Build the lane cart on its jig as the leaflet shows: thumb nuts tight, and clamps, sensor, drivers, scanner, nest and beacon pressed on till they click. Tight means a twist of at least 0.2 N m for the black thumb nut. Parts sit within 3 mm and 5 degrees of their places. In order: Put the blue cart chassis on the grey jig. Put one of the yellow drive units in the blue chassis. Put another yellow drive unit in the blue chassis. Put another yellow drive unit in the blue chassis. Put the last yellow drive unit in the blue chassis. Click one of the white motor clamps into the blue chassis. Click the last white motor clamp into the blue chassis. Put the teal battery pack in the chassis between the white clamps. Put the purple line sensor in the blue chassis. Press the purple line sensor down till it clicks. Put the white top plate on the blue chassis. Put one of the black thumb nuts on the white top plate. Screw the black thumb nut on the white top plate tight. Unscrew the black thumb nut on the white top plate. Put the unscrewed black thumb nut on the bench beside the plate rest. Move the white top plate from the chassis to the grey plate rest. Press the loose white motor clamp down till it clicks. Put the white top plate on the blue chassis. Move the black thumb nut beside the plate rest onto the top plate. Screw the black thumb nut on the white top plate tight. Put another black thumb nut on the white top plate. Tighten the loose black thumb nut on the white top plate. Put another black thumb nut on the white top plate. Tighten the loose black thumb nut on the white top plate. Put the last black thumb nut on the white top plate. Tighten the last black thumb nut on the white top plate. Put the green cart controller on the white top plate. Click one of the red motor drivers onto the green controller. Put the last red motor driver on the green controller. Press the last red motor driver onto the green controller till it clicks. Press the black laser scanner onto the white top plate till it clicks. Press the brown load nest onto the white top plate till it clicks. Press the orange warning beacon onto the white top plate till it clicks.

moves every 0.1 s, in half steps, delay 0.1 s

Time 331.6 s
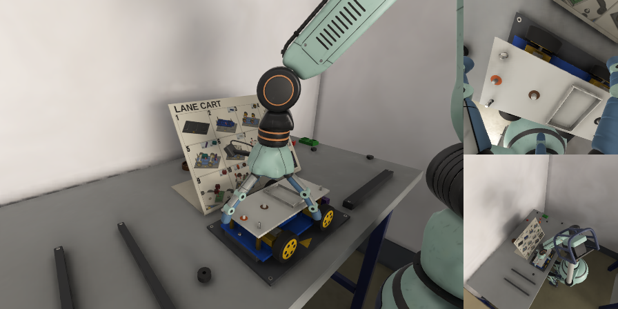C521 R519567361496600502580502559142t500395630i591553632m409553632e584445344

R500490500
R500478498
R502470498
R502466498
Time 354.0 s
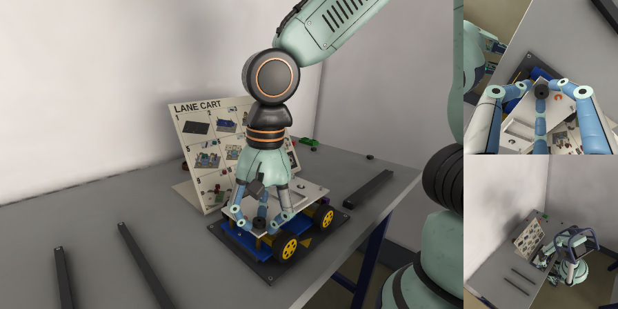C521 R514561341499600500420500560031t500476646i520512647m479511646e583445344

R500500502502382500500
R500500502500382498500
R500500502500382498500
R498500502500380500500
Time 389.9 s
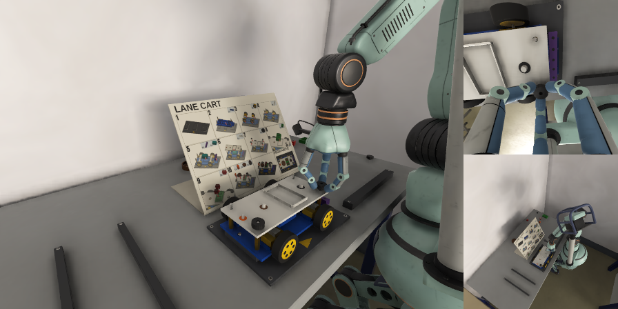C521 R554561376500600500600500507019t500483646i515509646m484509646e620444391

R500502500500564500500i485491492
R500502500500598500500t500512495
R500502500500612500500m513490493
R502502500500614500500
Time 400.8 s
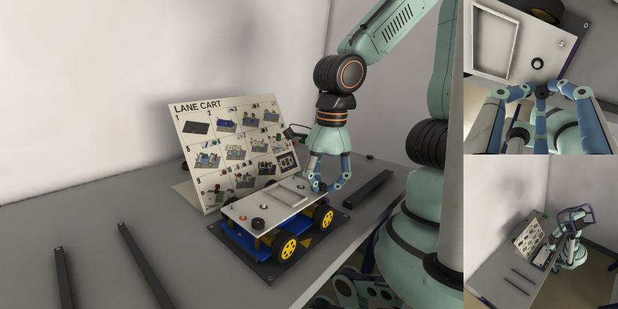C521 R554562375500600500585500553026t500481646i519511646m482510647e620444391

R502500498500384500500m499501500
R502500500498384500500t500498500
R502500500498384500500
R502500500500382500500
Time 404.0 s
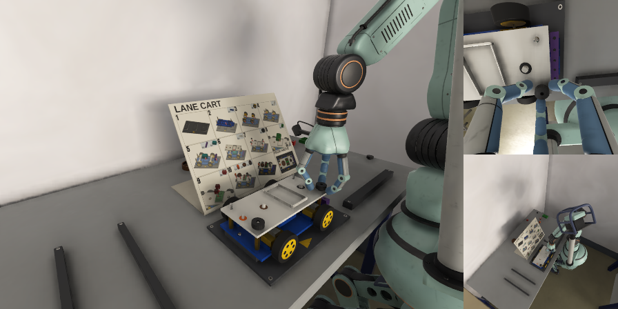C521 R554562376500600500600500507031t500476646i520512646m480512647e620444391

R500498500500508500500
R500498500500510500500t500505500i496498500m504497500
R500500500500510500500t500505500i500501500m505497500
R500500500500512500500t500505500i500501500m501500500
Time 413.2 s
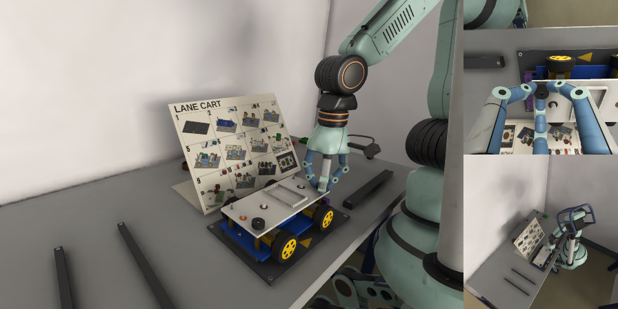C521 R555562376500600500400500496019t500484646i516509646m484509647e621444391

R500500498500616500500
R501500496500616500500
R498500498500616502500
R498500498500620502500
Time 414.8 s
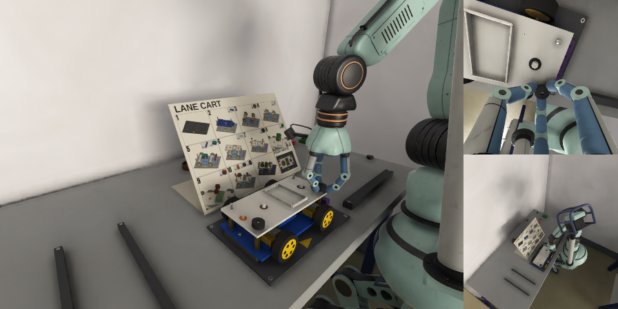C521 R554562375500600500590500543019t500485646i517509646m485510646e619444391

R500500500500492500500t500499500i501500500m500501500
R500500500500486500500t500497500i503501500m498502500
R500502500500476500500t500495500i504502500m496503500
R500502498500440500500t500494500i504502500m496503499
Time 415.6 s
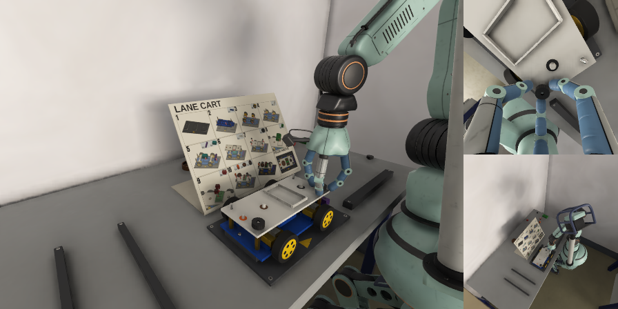C521 R554562375500600500542500591031t500477646i521512647m480512646e620444391

R502500500498382500500i499500500
R502500500500382500500
R502500500500384500500
R500500502500382500500
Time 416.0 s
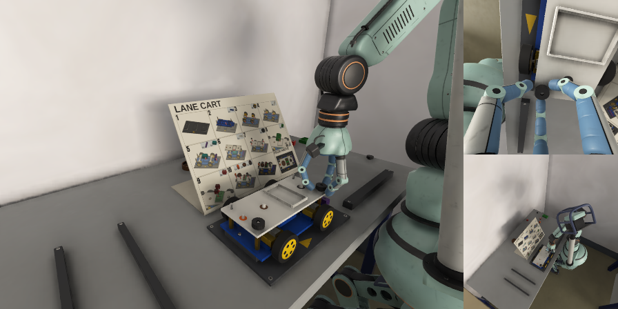C521 R555562375500600500457500590032t500476646i521512647m479512647e620444391

R500500502500382500500
R500500502500380500500
R500500502500380500500
R500500502500384500500
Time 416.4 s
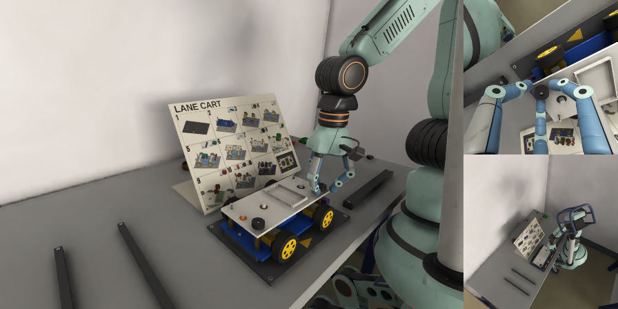C521 R555562376500600500402500522032t500476646i521512647m479512647e621444391

R500500502500382500500
R500500500500384500500
R498500500500384500500
R498500502500382500500
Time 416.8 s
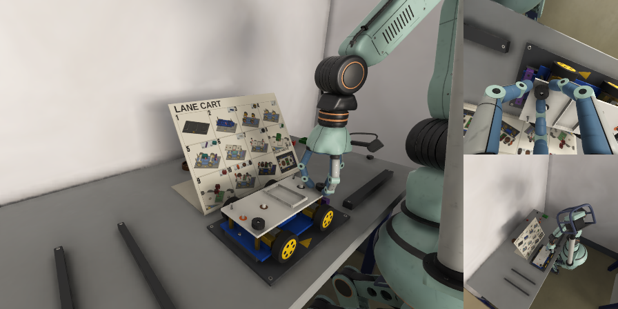C521 R555562376500600500421499439032t500476646i521512647m479512647e621444391

R498500502502380500500
R498500500502380500500
R498500500500384500500
R498500500500382500500
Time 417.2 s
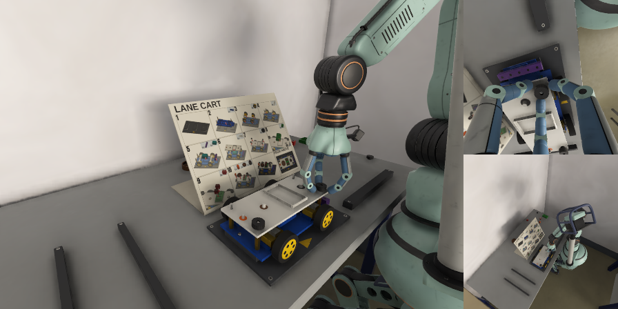C521 R554562376500600500498500400032t500476646i521512647m479512647e620444391

R500500500500392500500
R500500498500434500500
R500500500500478500500
hold
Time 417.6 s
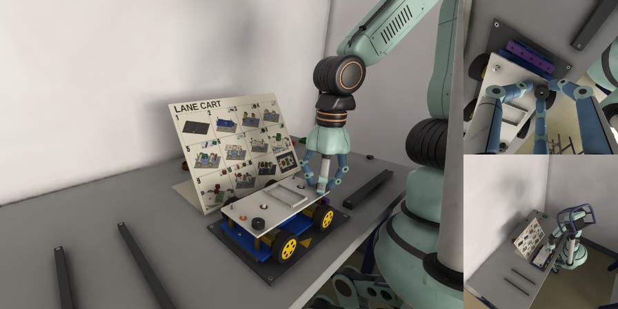C521 R554562376500600500566500425032t500476646i521512647m479512647e620444391

R500500500
Rt500504500i495497500m505497500
R500498500500504500500
R500498500500508500500t500504500i495497500m505497500
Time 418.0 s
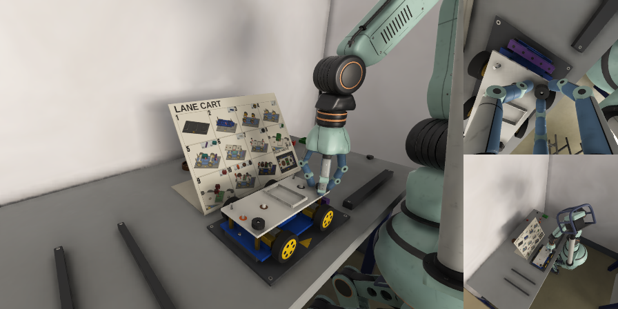C521 R554562376500600500567500425027t500478646i519511647m481511647e620444391

R500498500500508500500t500504500i499500499m505497499
R500500500500510500500t500504500m501500499
R500500500500514500500t500505500
R500500500500522500500t500505498i489494496m509494496
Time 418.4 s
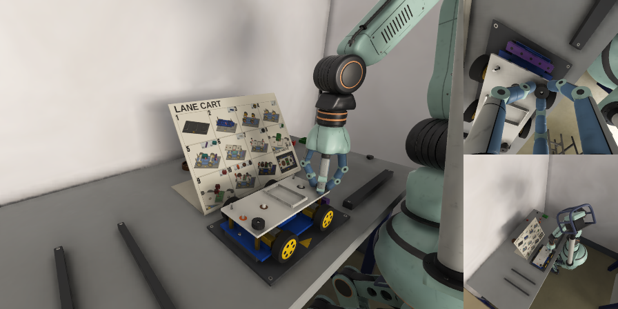C521 R554562376500600500560500420022t500483647i518510647m483510647e620444391

R502500500500556500500t500516491i475486486m524486486
R502500500500592500500t500521487i470483480m528483480
R502500500500606500500t500522486i470484479m528483479
R502500500500610500500t500524485i467483476m531481476
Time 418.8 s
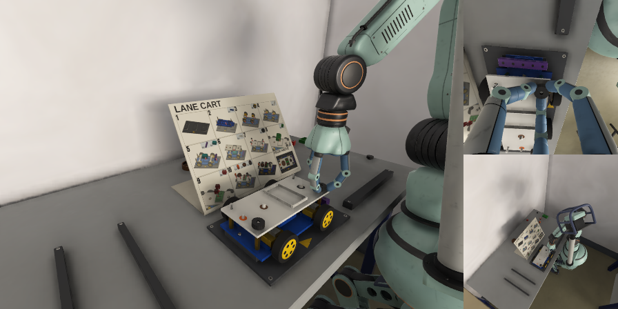C521 R554562376500600500514500401018t500484646i516508646m486509646e620444391

R502500500500610500500t500526483i465481472m534480472
R502500498500612500500t500527482i463481470m535479470
R502500498500610500500
R502498498500610500500
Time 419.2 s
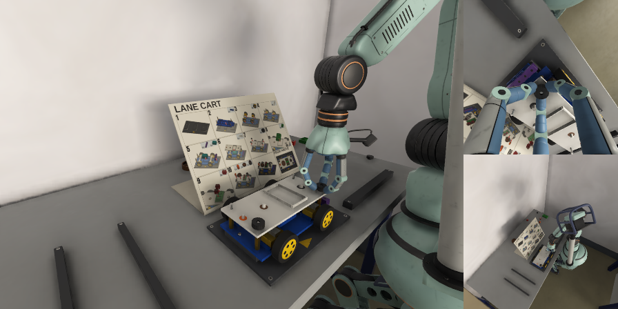C521 R555562376500600500436500423017t500484645i516508646m486509646e620444391

R502498498500610500500
R502500498500610500500
R501498496500608500500
R501498496498606500500
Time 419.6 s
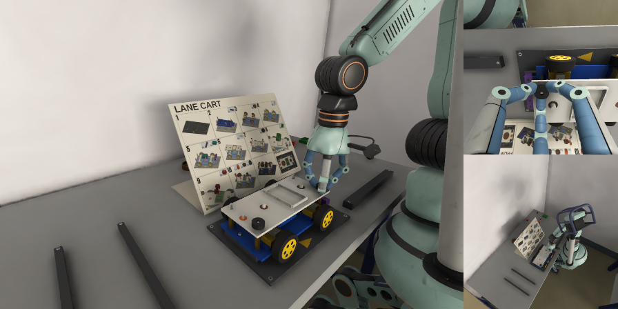C521 R555562376500600500400500495017t500485645i515509646m486509646e621444391

R500500498498582500500
R500498498500556500500
R500498498500544500500
R500498498500542500500
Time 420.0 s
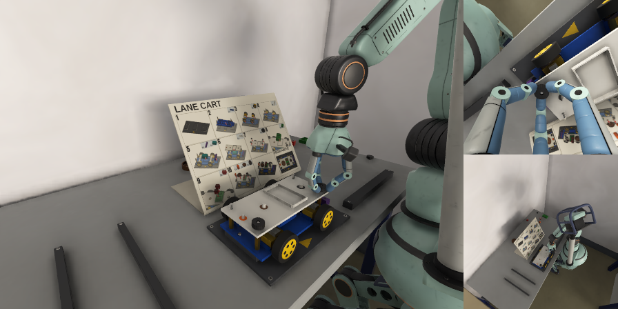C521 R555562376500600500413500549017t500485645i515509646m486509646e620444391

R500498498500542500500
R498498498500540500500
R498498498500540500500
R498498498500542500500
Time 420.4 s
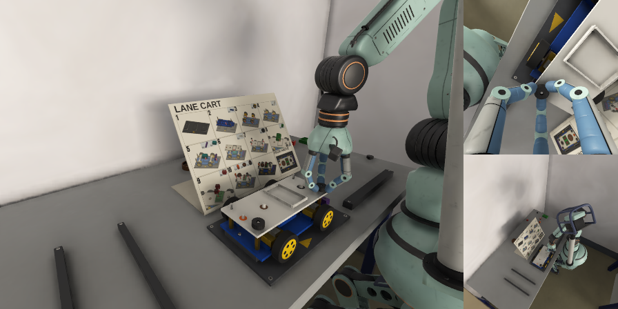C521 R555562376500600500432500573017t500485645i516508646m486509646e620444391

R498498498500542500500
R498498498500542500500
R498498498500542500500i462483470m533476470
R498498498500540500500
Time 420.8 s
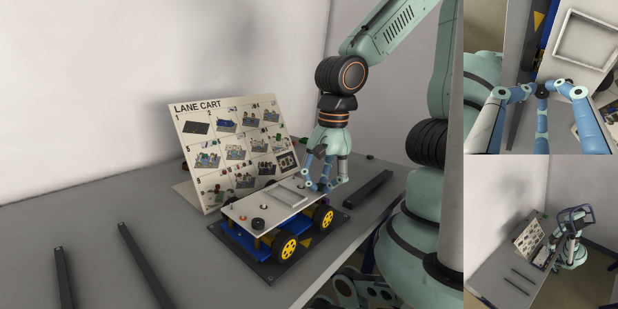C521 R555562375500600500458500591017t500485645i517507646m487511646e620444391

R498498498500540500500
R498498498498540500500
R498498498498532502500i461485470m532474470
R498498498500520502500
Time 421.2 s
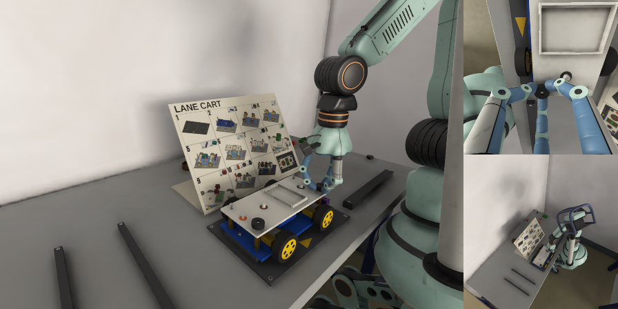C521 R555562375500600500488500599017t500485645i517506646m488511646e620444391

R498498498500514500500
R498498498500514500500i460486470m531473470
R498498500500514500500
R498498500500514500500
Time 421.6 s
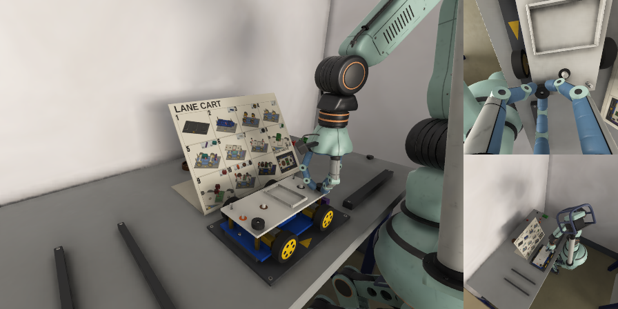C521 R555562375500600500498500600017t500485645i517507646m488511646e620444391

R498498498500514500500i459487470
R498498498500514500500i459488470m530472471
R500500500500498500500
hold
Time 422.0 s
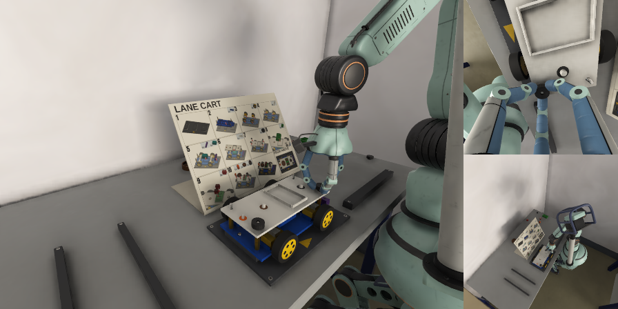C521 R555562375500600500506500600017t500485645i517507646m487511646e620444391

hold
hold
hold
R500500500498516500500t501526483i459488469m530472470
R500500500498528500500
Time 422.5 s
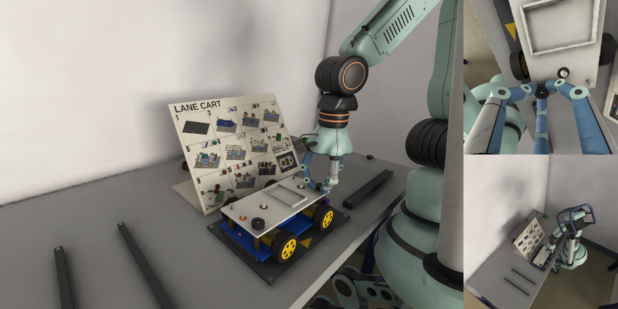C521 R555562375500600500504500600017t500485645i517508646m487510646e620444391

R500500500500522500500
R500500500500498500500
hold
hold
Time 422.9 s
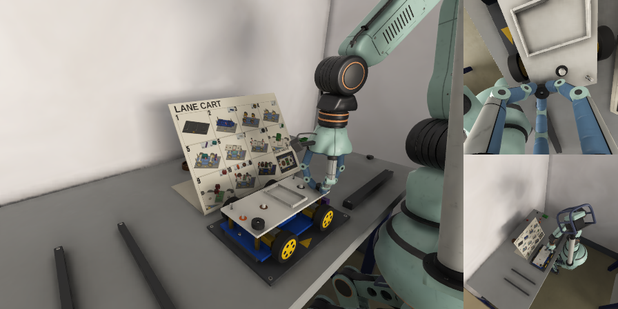C521 R555562375500600500511500599017t500485645i516508646m486509646e620444391

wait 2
Rt501524485i462486471m531476472
Rt500512494i482493491m515488491
Rt500499500i500500501m500500501
R500498500t500498500i502502500m498501500
Rt500496500i503503500m496501500
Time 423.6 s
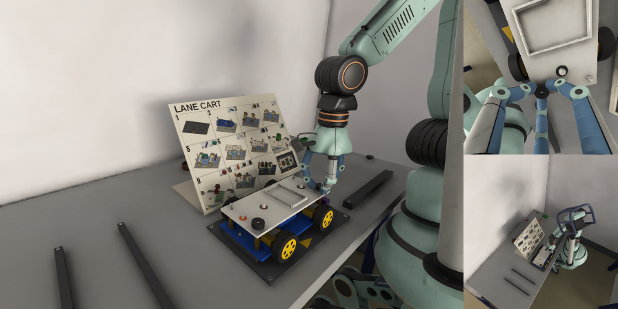C521 R555562375500600500511500599020t500483646i518508647m486511647e620444391

Ri502503499
Rm497500500
Rt500498500m497501500
Rt500498501
Rt500497501i500501500
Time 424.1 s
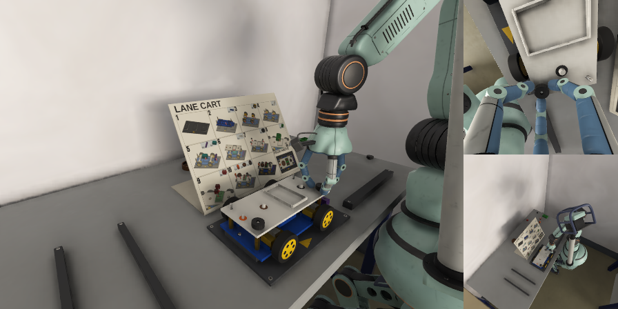C521 R555562375500600500511500599028t500479646i521511646m481512646e620444391

Rm498500500
R500498500
R500494500
R500476500
R502456502
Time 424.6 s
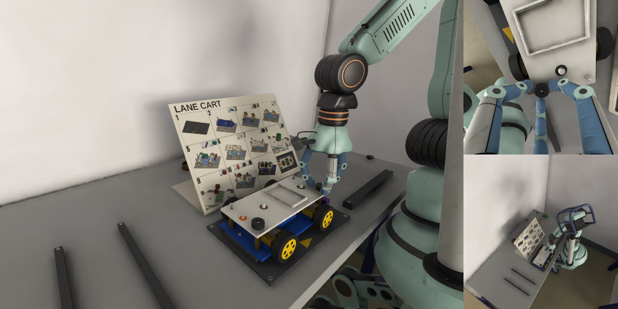C521 R555561375500600500511500599031t500477646i520512646m479512646e621444391

R504456519500498500500
R510470543500494500500
R515486575500490500500
R522496604500486498500
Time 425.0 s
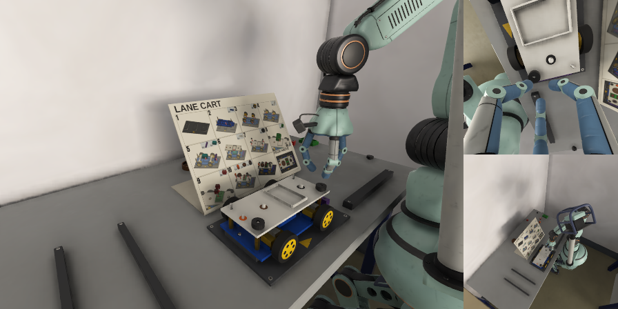C521 R556553382499600499508501600031t500477646i520512646m479512646e629445391

R527500620502484498500
R528500624502484500500
R526500622502484500500
R528502624502482498500
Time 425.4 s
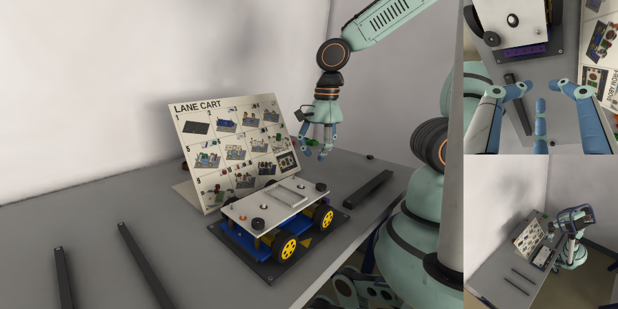C521 R562552411499600498495502600031t500477646i520512646m479512646e629444381

R541506617504482499500
R562510607504482499500
R584512589502482498500
R604516572502482498500
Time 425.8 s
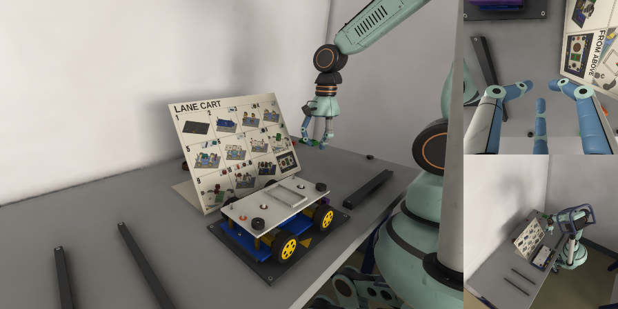C521 R573554432499600499483501599031t500477646i520512646m479512646e623443379

R612520562502484498500
R613520558503484496500
R613520558503482496500
R613520556503482496500
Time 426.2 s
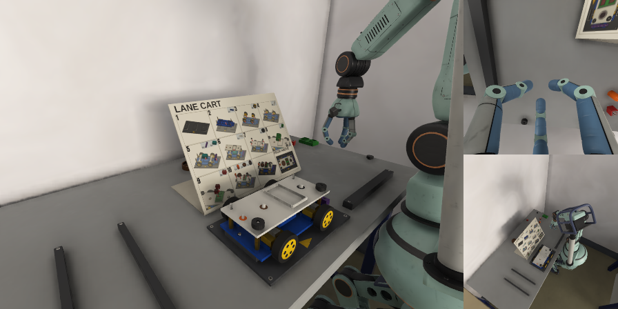C521 R596557445499600499471501596031t500477646i520512646m479512646e616444378

R615520558503484496500
R611520557503484496500
R611520555500484498500
R611522555500484498500
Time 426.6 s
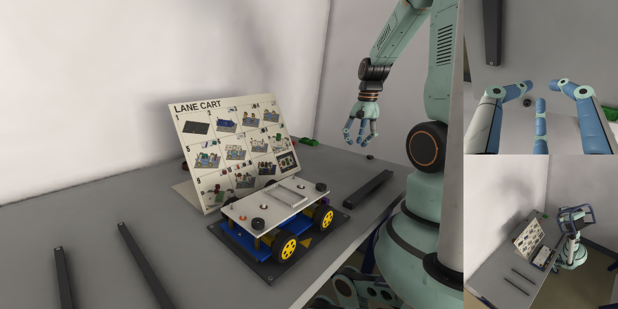C521 R621561458499600500459500591031t500477646i520512646m479512646e611445388

R600522551501484496500
R579518541501488496500
R552518525501492496500
R526520511
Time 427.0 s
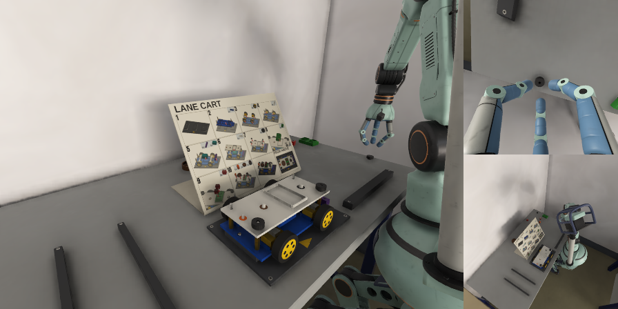C521 R640565467499600499450500586031t500477646i520512646m479512646e615448404

R509516504
hold
hold
hold
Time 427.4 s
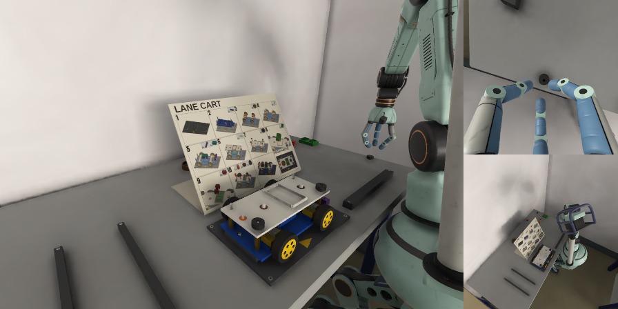C521 R642568468500600500449501586031t500477646i520512646m479512646e617449408

hold
R496520507502498500500t500495500i504502500m497502500
R491540513
R494546509500498502500
R497544504t500499500
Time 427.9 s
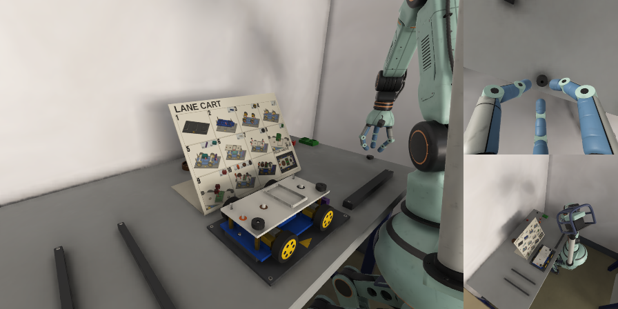C521 R641572470500600500448500586037t500473646i523513646m477513646e617450411

R500534502
R500520500
R500508500
hold
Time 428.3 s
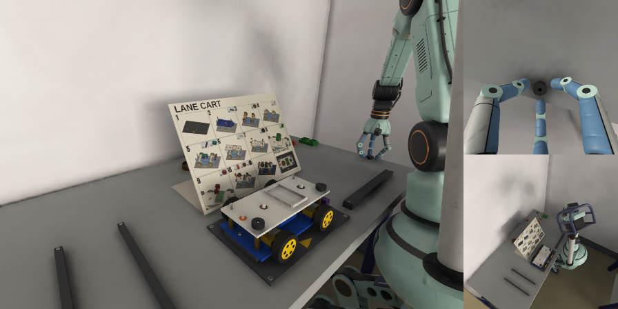C521 R641579470499600500448500585040t500472646i524514646m476514646e619453417

hold
Rt500505500i496498500m504498500
hold
Rt500505500i496498500m504498500
Rt500505500i496498500m504497500
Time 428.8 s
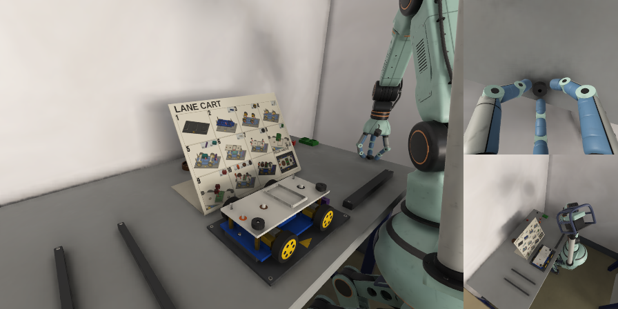C521 R641580470499600500448500585034t500475647i522512646m479513647e619453417

Rt500505500i496498500m504497500
Rt500505500i496498500m504497500
Rt500505500i496498500m504498500
Rt500505500i496498500m504498500
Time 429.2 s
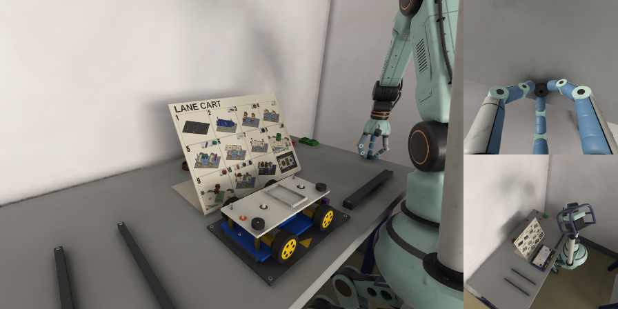C521 R641580470499600500448500585023t500481647i518510647m483510647e619453417

Rt500502498i497498498m504498498
R500502500t500506496i492495495m509495495
Rt500510494i487492492m513492492
Ri487492493
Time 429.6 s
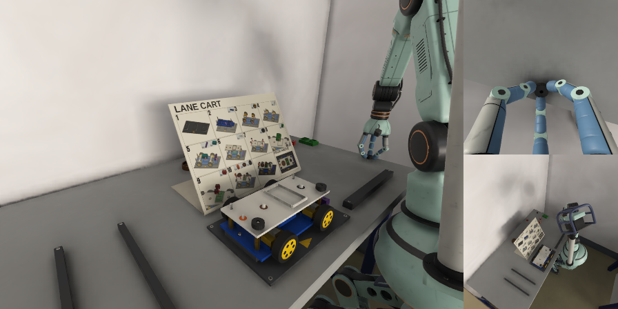C521 R641580470499600500448500585020t500483646i516509646m485509646e619453417

R498496500500498500500t500510496
R495474497500488500500
R485450493500476500500
R457434483500460498500
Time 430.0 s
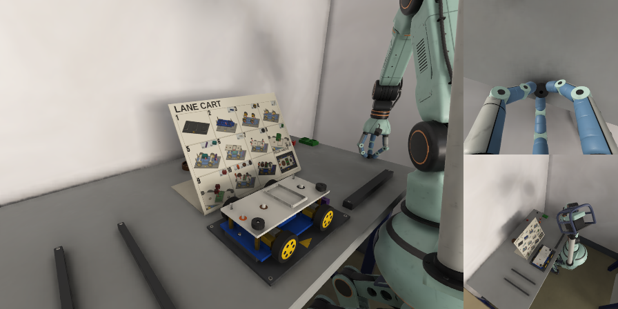C521 R640578470499600500444500583019t500483646i516509646m485508646e618452415

R426430473500444500500
R404446462500438500500
R390462457500436500500
R385470454500436502500
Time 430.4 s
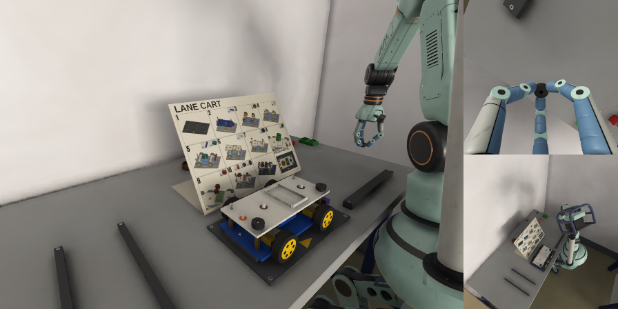C521 R626564464500600501417500556019t500483646i516509646m485508646e612446398

R381474451498434502500
R384476448498436502500
R385480444498436502500
R386482440498436502500
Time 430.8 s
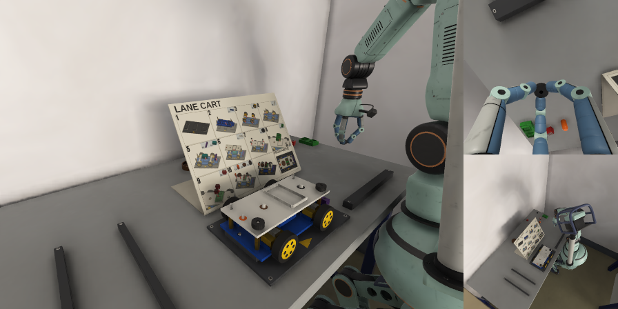C521 R601558454501600501401501512019t500483646i516509646m485508646e613444385

R388486436497434504500
R390488431499434504500
R394492427500438502500
R394494421498436502500
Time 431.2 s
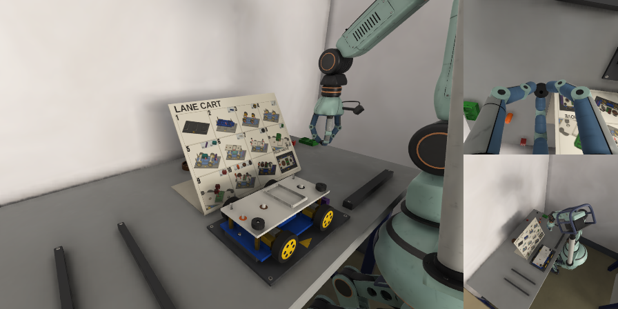C521 R577555440501600501407501464019t500483646i516509646m485508646e618443381

R398498420495436503500
R400500418497436504500
R401502416498438502500
R397502414498436502500
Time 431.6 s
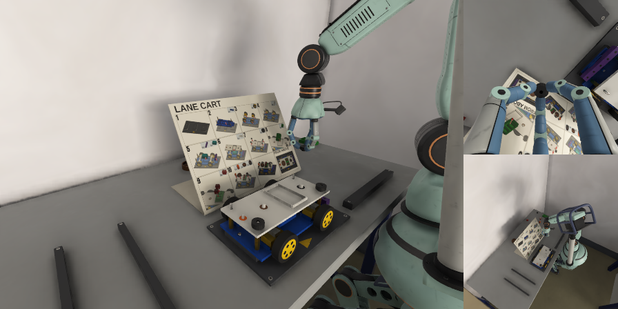C521 R555554423501600501434501425019t500483646i516509646m485508646e618444386

R401502416498438502500
R403502417498438502500
R399502414498436502500
R397502414498436502500
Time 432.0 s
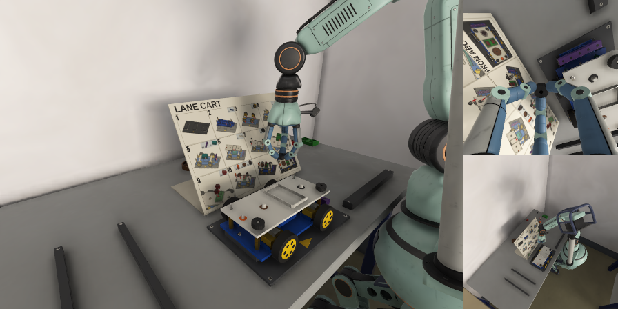C521 R534554405501600502476502403019t500483646i516509646m485508646e606446391

R399502416498436502500
R399502416496436501500
R399504414496436501500
R401504414498436502500
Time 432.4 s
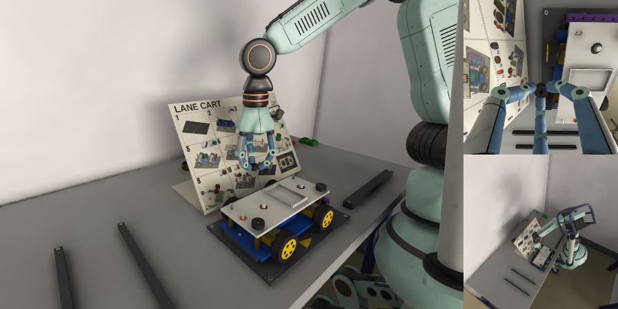C521 R512553386501600501524501403019t500483646i516509646m485508646e588451390

R404504411500432502500
R418504412498426502500
R434502411498416502500
R474502425498414502500
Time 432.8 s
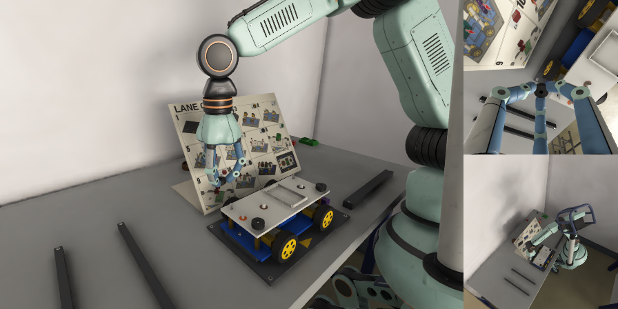C521 R492554368501600501570500428019t500483646i516509646m485508646e571459382

R516502444498418502500
R550502467500432502500
R564500487500448500500
R554500495498464500500
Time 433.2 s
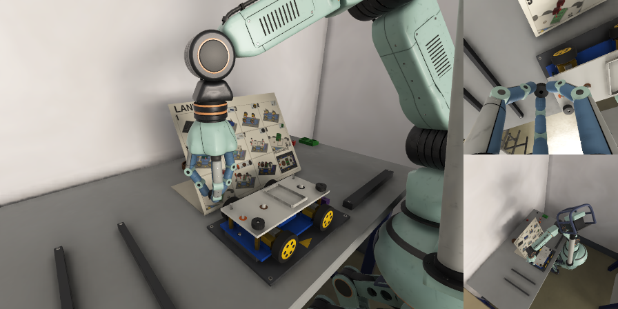C521 R493554355500600501598500479019t500483646i516509646m485508646e571459378

R533500499498482500500
R515500499
R504500501
hold
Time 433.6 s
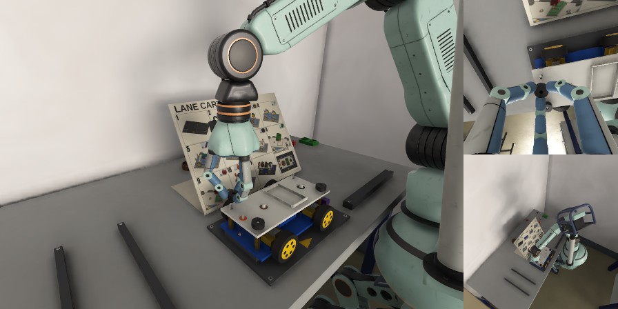C521 R502554354499600500600501497019t500483646i516509646m485508646e577456379

hold
hold
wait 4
R498502500500496500500
R497506504500490500500
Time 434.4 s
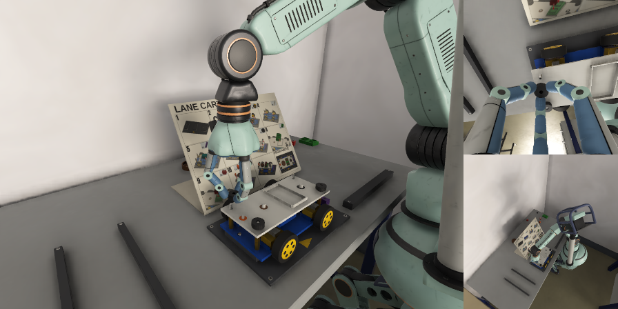C521 R502554355500600500600500497019t500483646i516509646m485508646e577456380

R497508505500486500500
R494508507500484500500t500511495i489492494m512494494
R494508507500484500500
R494508507500486500500
